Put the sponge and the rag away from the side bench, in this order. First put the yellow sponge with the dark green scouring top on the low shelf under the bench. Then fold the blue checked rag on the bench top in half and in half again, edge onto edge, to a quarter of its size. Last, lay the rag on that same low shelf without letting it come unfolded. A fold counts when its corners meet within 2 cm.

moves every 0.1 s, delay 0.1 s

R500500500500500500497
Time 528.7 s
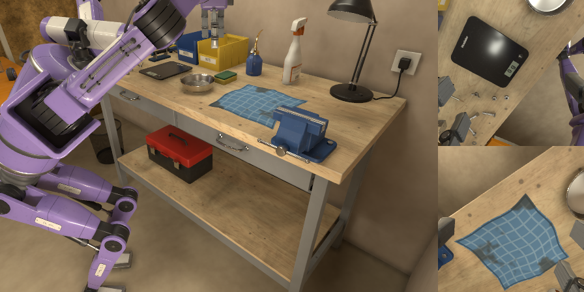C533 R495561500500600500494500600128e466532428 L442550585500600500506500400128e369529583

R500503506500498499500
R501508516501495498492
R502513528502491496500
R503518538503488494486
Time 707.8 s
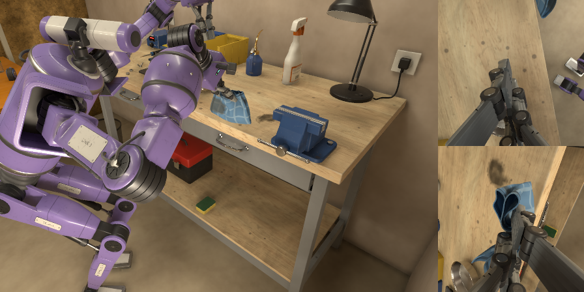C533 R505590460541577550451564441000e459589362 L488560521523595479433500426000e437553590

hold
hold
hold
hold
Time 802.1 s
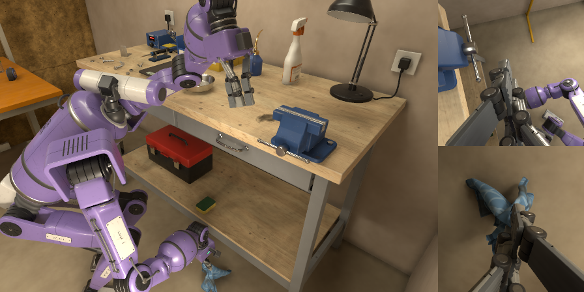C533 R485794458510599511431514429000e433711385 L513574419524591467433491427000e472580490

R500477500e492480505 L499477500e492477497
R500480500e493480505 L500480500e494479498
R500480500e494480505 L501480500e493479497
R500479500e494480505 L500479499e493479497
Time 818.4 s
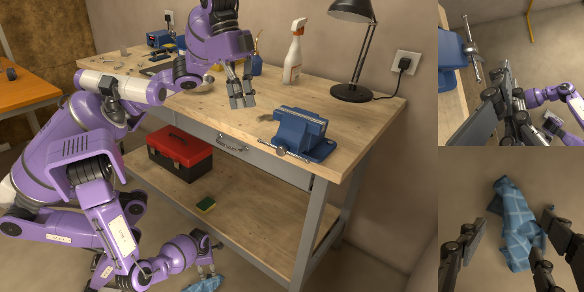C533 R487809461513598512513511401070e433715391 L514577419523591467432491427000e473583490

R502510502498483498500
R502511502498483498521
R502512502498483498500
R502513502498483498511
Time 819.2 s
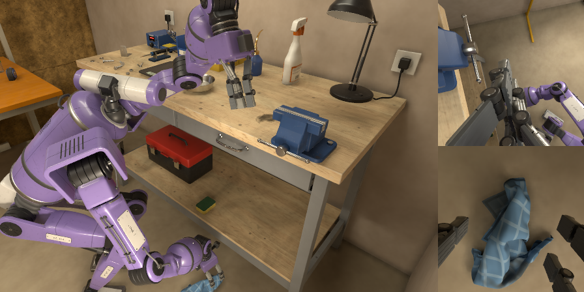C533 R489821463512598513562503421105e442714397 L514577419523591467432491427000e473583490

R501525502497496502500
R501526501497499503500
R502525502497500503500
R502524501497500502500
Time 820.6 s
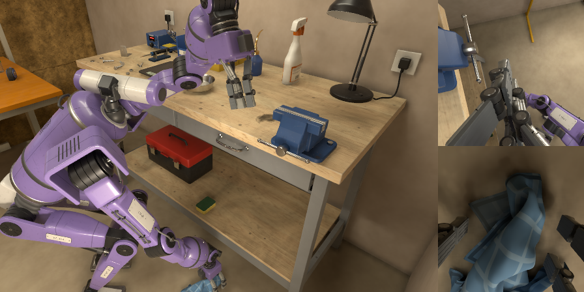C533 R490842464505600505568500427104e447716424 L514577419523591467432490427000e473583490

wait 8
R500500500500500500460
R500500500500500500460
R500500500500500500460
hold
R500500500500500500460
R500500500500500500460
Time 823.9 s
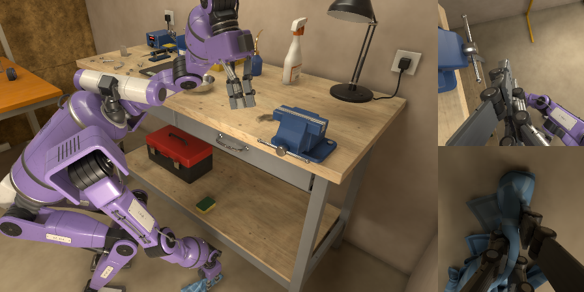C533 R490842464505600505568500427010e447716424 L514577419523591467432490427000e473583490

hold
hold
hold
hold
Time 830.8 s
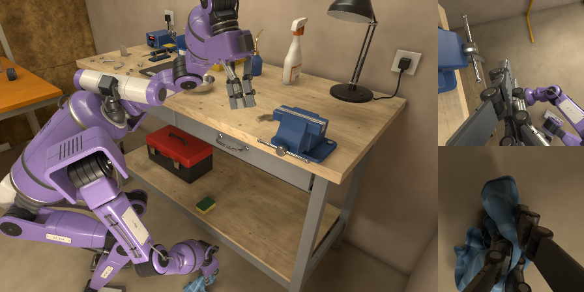C533 R489828463512599512568501427001e443715402 L514577419523591466432490427000e473583490

R497465491504500498500
R497465490503500498500
R497465490503500498500
R496466490503500498500
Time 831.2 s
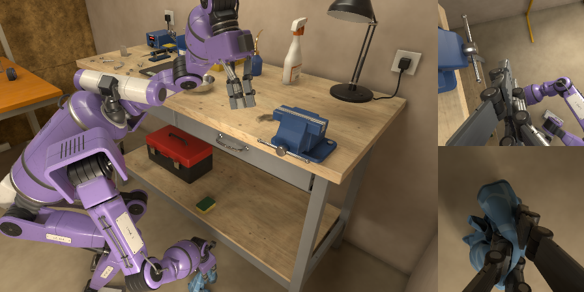C533 R487813458516597517568501427001e441709386 L514577419523591466432490427000e473583490

R497466490503500498500
R497467490503500498500
R498472492502500498500
R499480494502500499500
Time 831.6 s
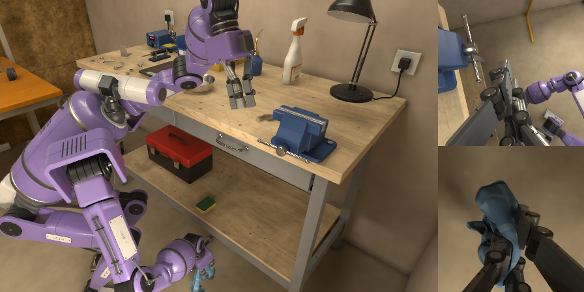C533 R486797454520596521568502427001e438702373 L514577419523591466432490427000e473583490

R500489497
hold
hold
hold
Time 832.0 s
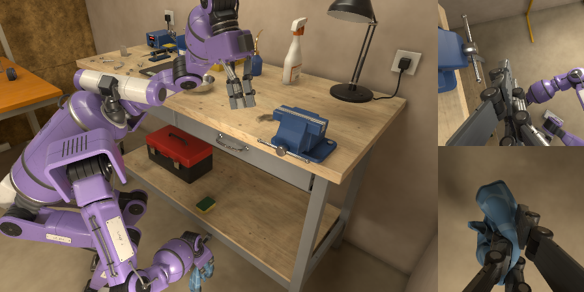C533 R485792452520595523568503427001e437700369 L514577419523591467432490427000e473583490

R500500500
hold
hold
hold
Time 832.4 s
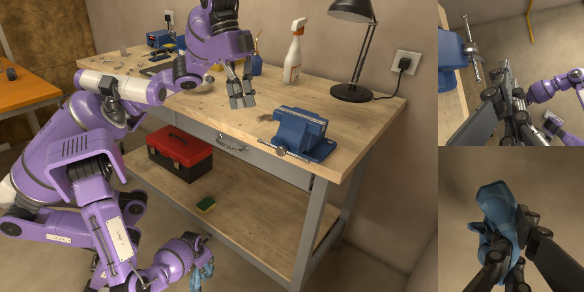C533 R485792452520595523568503427001e437700369 L514577419523591467432490427000e473583490

hold
hold
hold
hold
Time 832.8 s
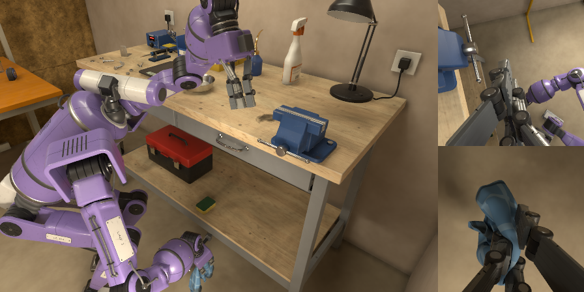C533 R485792452520595523568503427001e437700369 L514577419523591467432490427000e473583490

hold
hold
hold
hold
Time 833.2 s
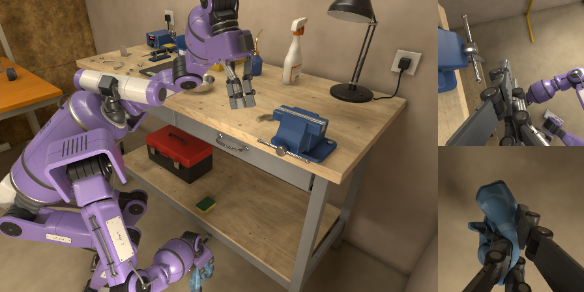C533 R485792452520595523568503427001e437700369 L514577419523591467432490427000e473583490

hold
hold
hold
hold
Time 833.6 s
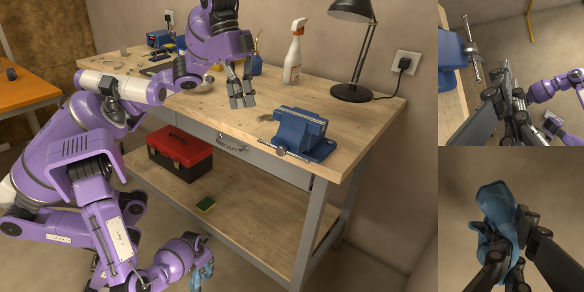C533 R485792452520595523568503427001e437700369 L514577419523591467432490427000e473583490

hold
hold
hold
hold
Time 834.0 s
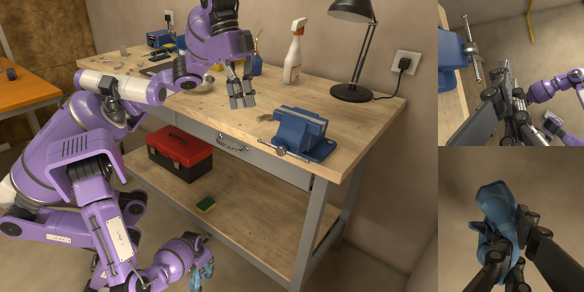C533 R485792452520595523568503427001e437700369 L514577419523591467432490427000e473583490

hold
R500499500 L500499500
R500495500e496499501 L499495500e498495500
R501489500500500499500e489496503 L498489500e496489500
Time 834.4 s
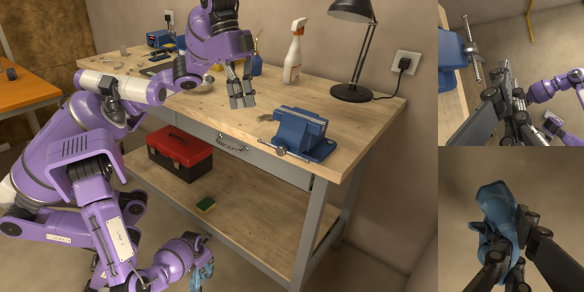C533 R485792452520595523568503427001e437700369 L514577419523591467432490427000e473583490

R501483500e485491505 L497482500e494482499
R501477500e485486505 L498477500500500499500e492477496
R501473500e487484504 L499472499e488473494
R501474500e489483504 L499474500e488474494
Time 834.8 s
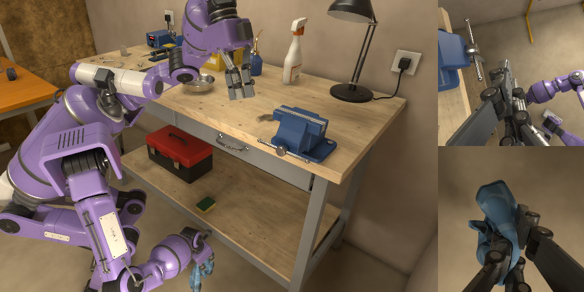C533 R486784452521595523568502427001e432696371 L513569419524591467432491427000e470575489

R500479501e492483505 L499479500e493479496
R500482500e493482505 L501482500e495481497
R500481500e493481504 L501481500e494479497
R500480500e493481504 L500480500e493479497
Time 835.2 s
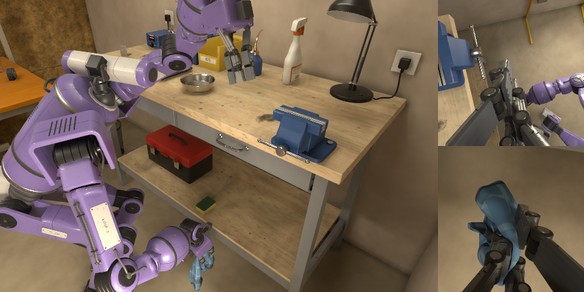C533 R486774453521595523568502427001e428688373 L512559419524591467432491427000e466564487

R500480500e493481504 L500480500e493479497
R500481500e494481505 L501481500e494479497
R500481500e494481505 L501481500e493479497
R500481500e494481504 L501482500e493479497
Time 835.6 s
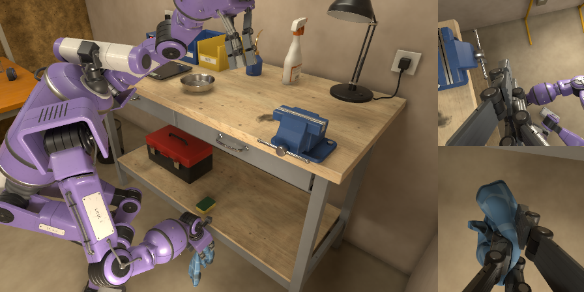C533 R486765453521595523568502427001e425679374 L513550419524591467432491427000e463555486

R499482499e494482504 L501482500e493480497
R499483500e494483505 L501483500e494481496
R499485500e494484506 L502485500e496484497
R499490500e494486507 L502491500500500500500e500490499
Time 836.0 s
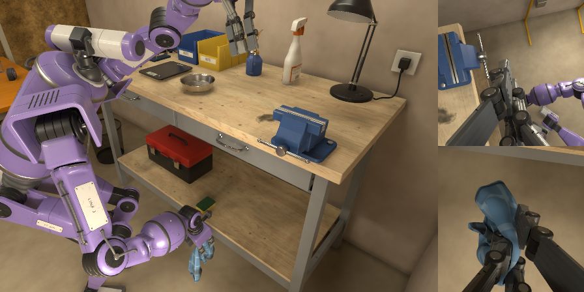C533 R486757452521595523568502427001e422671376 L513542419524591467432491427000e459545484

R498496500e495493505 L502497500e502497499
R499500500e498500503
hold
R501499500500500500500
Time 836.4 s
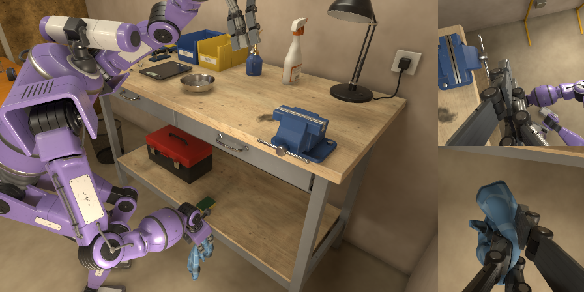C533 R485755452521595523568502427001e420668378 L514540419523591467432491427000e460543484

hold
R500499500
L500500500
hold
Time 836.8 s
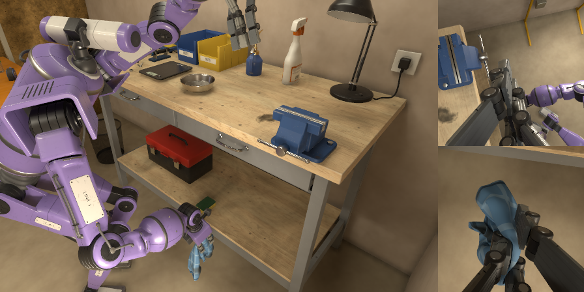C533 R485754452521595523568503427001e420668378 L514539419524591467432491427000e460543483

hold
hold
hold
hold
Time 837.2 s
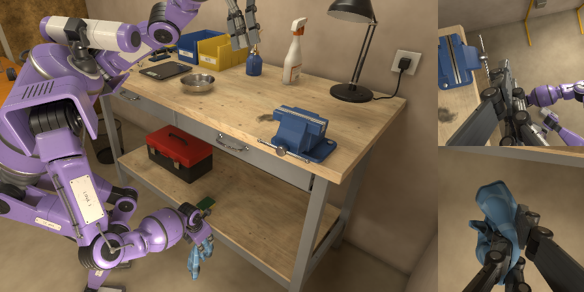C533 R485754452521595523568503427001e420668378 L514539419524591467432491427000e460543484

hold
hold
hold
hold
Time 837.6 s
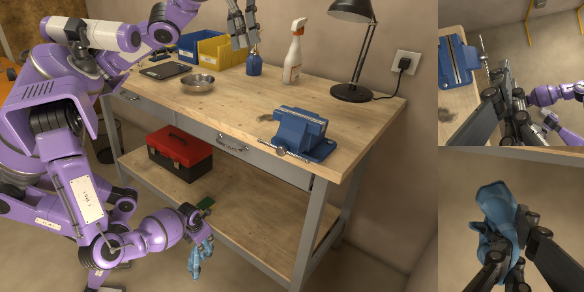C533 R485754452521595523568503427001e420668378 L514539419524591467432491427000e460543484

hold
hold
hold
hold
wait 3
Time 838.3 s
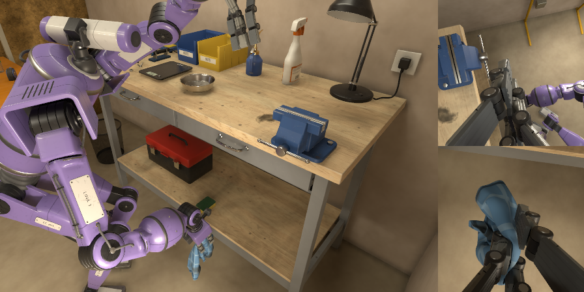C533 R485754452521595523568502427001e420668378 L514539419524591467432491427000e460543484

hold
hold
hold
hold
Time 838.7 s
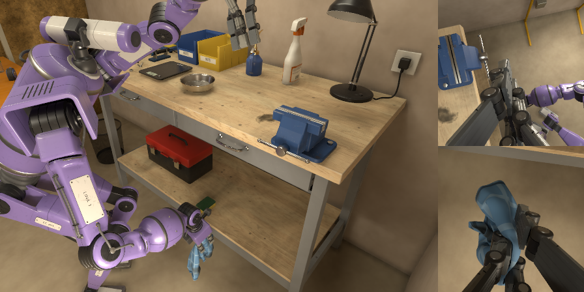C533 R485754452521595523568502427001e420668378 L514539419524591467432491427000e460543484

hold
hold
hold
hold
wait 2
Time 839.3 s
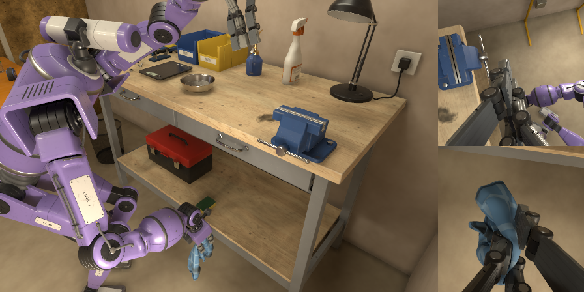C533 R485754452521595523568502427001e420668378 L514539419524591467432491427000e460543484

hold
hold
hold
hold
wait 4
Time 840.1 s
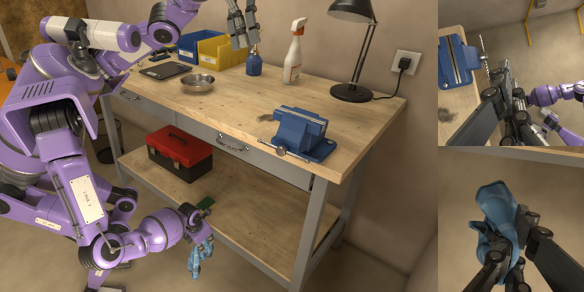C533 R485754452521595523568502427001e420668378 L514539419524591467432491427000e460543484

hold
hold
hold
hold
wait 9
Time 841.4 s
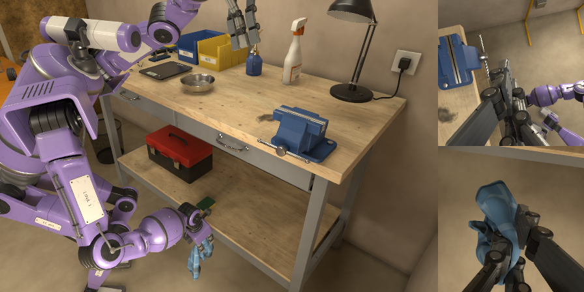C533 R485754452521595523568502427001e420668378 L514539419524591467432491427000e460543484

hold
hold
hold
hold
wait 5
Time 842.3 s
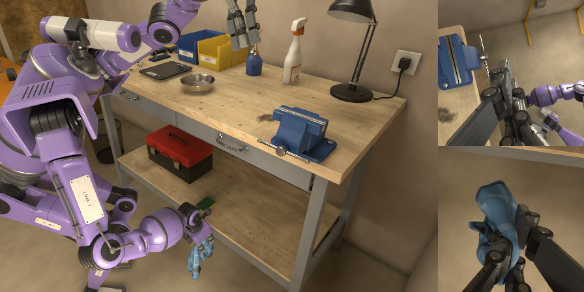C533 R485754452521595523568502427001e420668378 L514539419524591467432491427000e460543484

hold
hold
hold
hold
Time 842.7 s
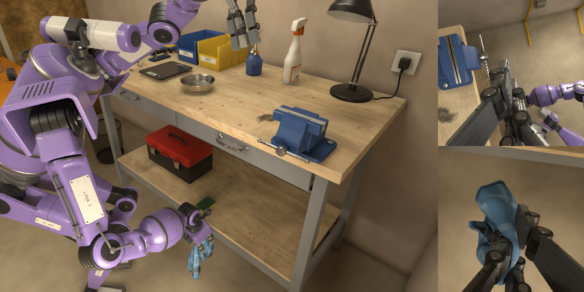C533 R485754452521595523568502427001e420668378 L514539419524591467432491427000e460543484

hold
hold
hold
hold
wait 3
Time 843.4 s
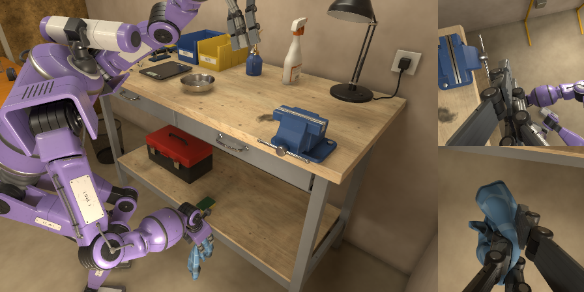C533 R485754452521595523568502427001e420668378 L514539419524591467432491427000e460543484

hold
hold
hold
hold
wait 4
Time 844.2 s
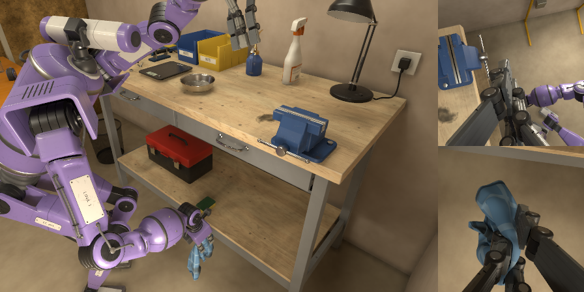C533 R485754452521595523568502427001e420668378 L514539419524591467432491427000e460543484

hold
hold
R501489498 L497501512e512504518
R503476496 L493503525e522508538
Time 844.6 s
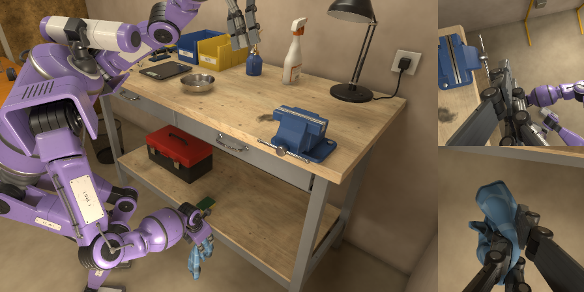C533 R485754452521595523568502427001e420668378 L514539419524591467432491427000e460543484

R505464494500499499500 L489507539501500501500e523509554
R504457494501498499500 L485510547502500502500e519507562
R505454493501498499500 L484510550502500502500e514507561
R505454493 L484510551502500502500e508506558
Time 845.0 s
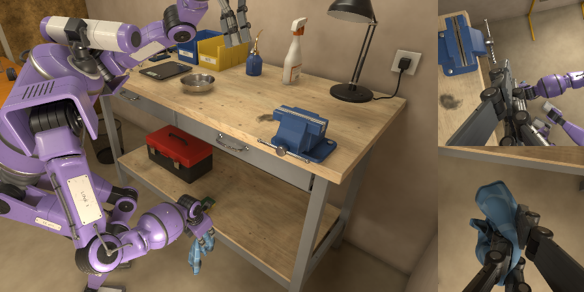C533 R487740450522595524569502428001e422663371 L509542434525592468433493426000e469547505

R506453492500498499500 L484510551502501502500e503505556
R506453492501498499500 L484510551502501501500e496500559
R506453493501498499500 L484509550502500501500e488494561
R505453493 L483509550502500502500e482491559
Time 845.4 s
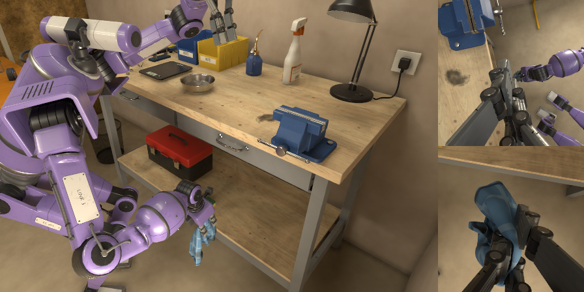C533 R489719446523594525571501430001e425654363 L502546456525592470432495426000e471549531

R505453493501499499500 L484508551502500502500e477492557
R506453493501498499500 L484509551502500502500e474494554
R505453493 L483509551502501502500e474499549
R505452495501499499500 L484508550502501501500e476505544
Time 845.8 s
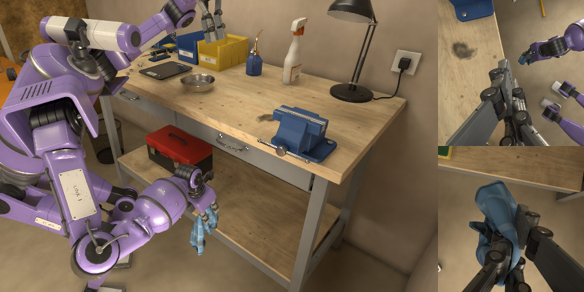C533 R491698443525593526573500431001e429644357 L495550478524593473433496426000e461546557

R504452496502499498500 L485509550502500501500e478510540
R504452497502499498500 L484509550502500501500e476511538
R504452498 L484509550502500501500
R503453499502500499500 L484509550502500501500
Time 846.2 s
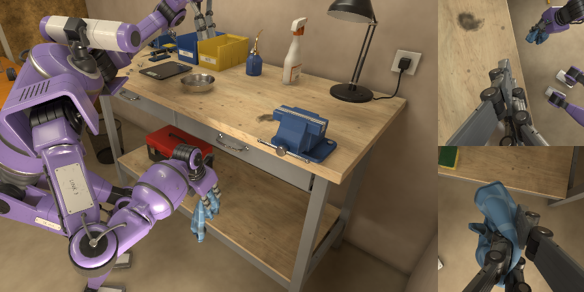C533 R493676441527592529574500432001e432634353 L488554500523594475433497426000e450550576

R502452501503500498500 L485509550503500501500
R502452501503500497500 L485508548
R501452501502500498500 L487507540502500501500
R502452502502499498500 L490506529
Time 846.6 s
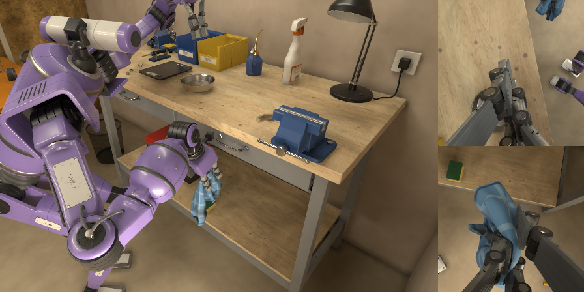C533 R494655441530590532574500432001e436624351 L481558522523595477433499426000e437556591

R502453501503499498500 L496503515
R502453501503500498500
R502452501503500498500
R502452502503500498500
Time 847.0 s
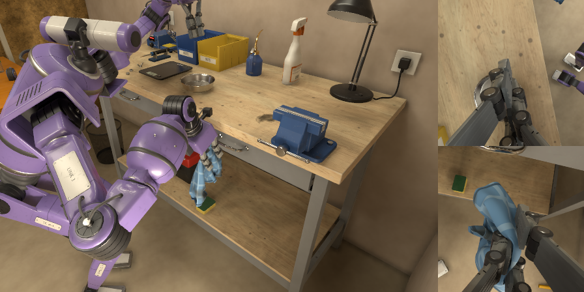C533 R494634442533588536574500433001e441615351 L478560530523595478433499426000e431558595

R502452502503500498500
R501452501503500497500
R501453501503500497500
R502453502503500498500
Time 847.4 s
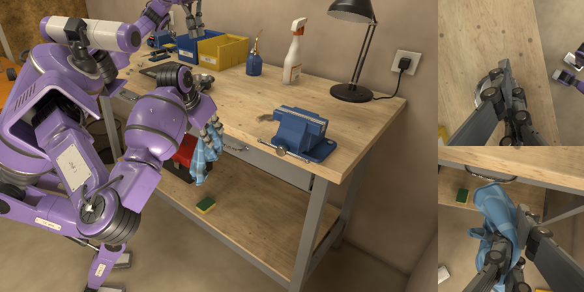C533 R495612442536585539574500433001e446606352 L479560530522595479433499426000e431558595

R502452502503500498500
R502452501503500498500e515479511
R501453501502500497500e513476510
R502453503503500497500e506468505 Le497498501
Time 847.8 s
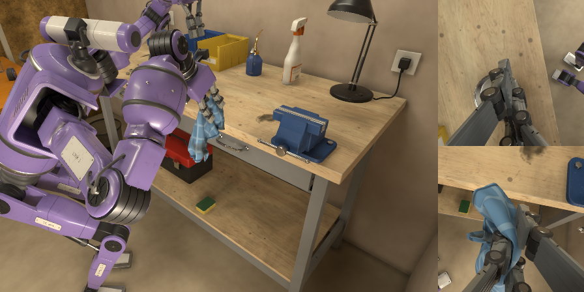C533 R496591443539582543574500432001e453596356 L479560530522595479433499426000e431558595

R505454507503500498500e508468508
R509456512503500498500e517474518 L499499500
R514465521502500498500e518476520
R519475526502500498500e517477522
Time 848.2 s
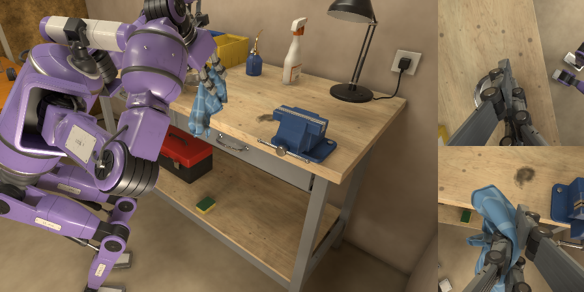C533 R498570446541579546574501433001e458583361 L478560530522595479433500426000e430557595

R521485529
R522493531
R523498532
R524501532
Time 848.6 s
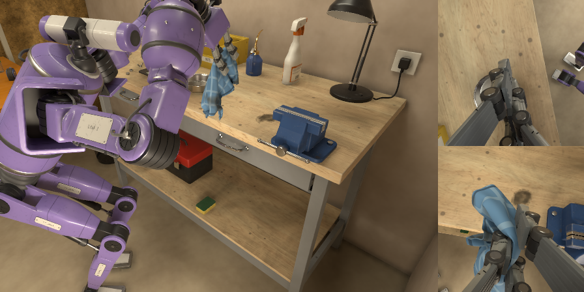C533 R506563458542578547574501433001e467576373 L478560530522595479433500426000e430557595

R523502532
R522502533
R523502533
R523502531
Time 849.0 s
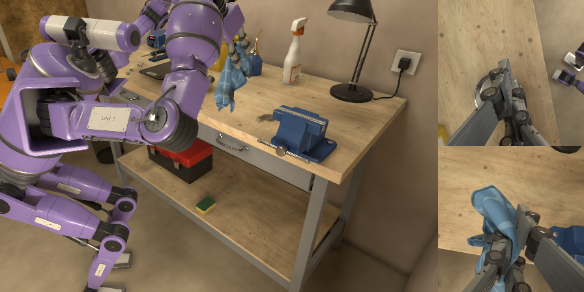C533 R517563473542578547574501433001e475574386 L478560530522595479433500426000e430557595

R519501526
R513501519
R507501509
hold
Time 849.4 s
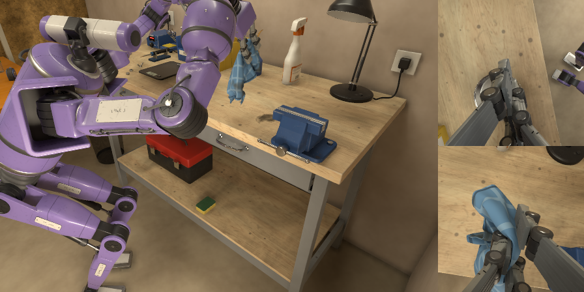C533 R525563484542578547574501433001e479573397 L479560530522595479433500426000e430557595

hold
R500500500
R500500501500500499500
hold
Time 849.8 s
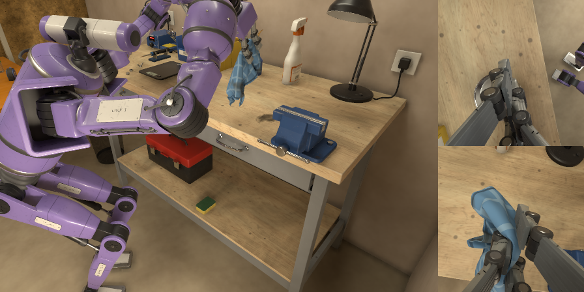C533 R525563485543577547574500433001e479573397 L479560530522595479433499426000e430557596

hold
hold
hold
hold
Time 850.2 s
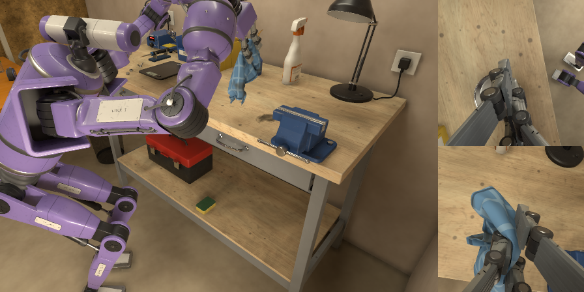C533 R525563485543577547574500433001e479573397 L479560530522595479433499426000e430557596

hold
hold
hold
hold
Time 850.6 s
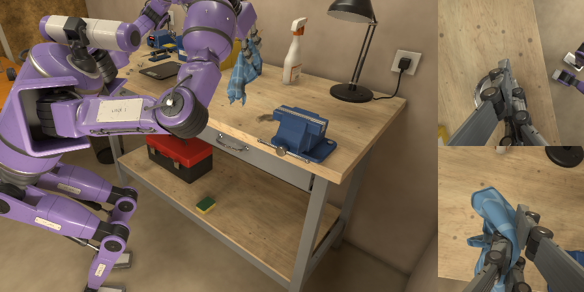C533 R525563485543577547574500433001e479573397 L479560530522595479433499426000e430557596

hold
hold
hold
hold
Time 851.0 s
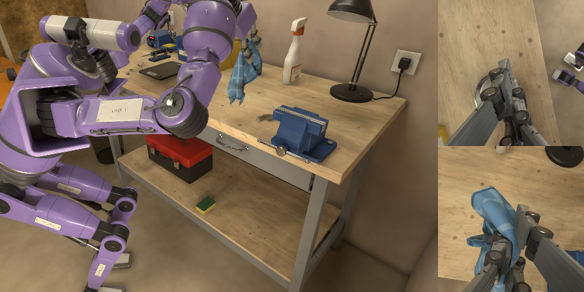C533 R525563485543577547574500433001e479573397 L479560530522595479433499426000e430557596

hold
hold
hold
hold
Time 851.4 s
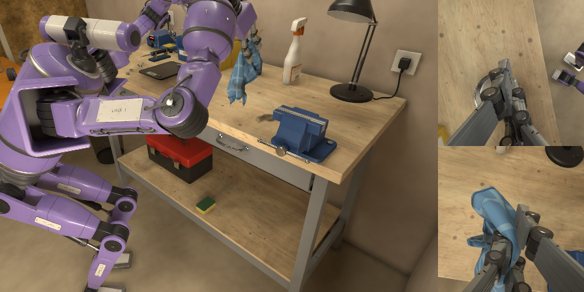C533 R525563485543577547574500433001e479573397 L479560530522595479433499426000e430557595

hold
hold
hold
hold
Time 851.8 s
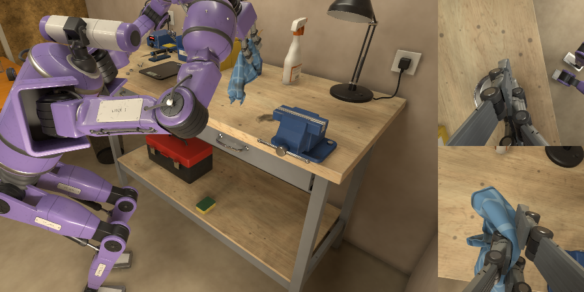C533 R525563485543577547574500433001e479573397 L479560530522595479433499426000e430557596

hold
hold
hold
hold
